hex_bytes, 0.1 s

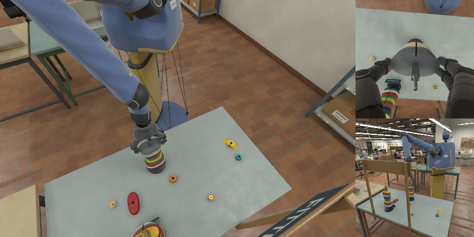R -151 793 394, -1 100 0, 89 1 47, 111, tips 0 -68 177, 15 65 178, -15 65 178. Base. Camera 1076, -1 82 57, 100 1 0

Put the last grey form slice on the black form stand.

7FE7FE8438008008005E1800800800800800800800800800800800800
